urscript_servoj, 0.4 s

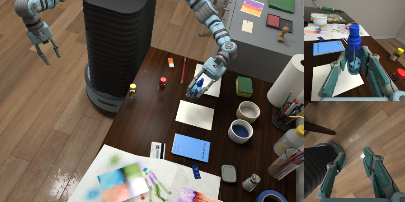R joints 66 -5 45 14 -110 137, 549 -110 829, 0 26 -97, 79 -59 -16, 44. L joints 22 59 54 -60 56 -67, 518 517 866, 87 -37 -32, -34 -93 15, 33. Torso joints 217. Camera 1280 483 1712, -60 -11 -79, -31 95 11
servoj([1.1457, -0.0888, 0.7921, 0.2389, -1.9126, 2.3960]) # right
rq_move(161) # right
servoj([0.3756, 1.0225, 0.9348, -1.0525, 0.9737, -1.1708]) # left
rq_move(185) # left
set_torso([0.217])

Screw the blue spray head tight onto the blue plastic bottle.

servoj([1.1462, -0.0889, 0.7912, 0.2380, -1.9120, 2.3957]) # right
servoj([0.1645, 1.1413, 0.8841, -0.8994, 0.6779, -1.2352]) # left
rq_move(255) # left
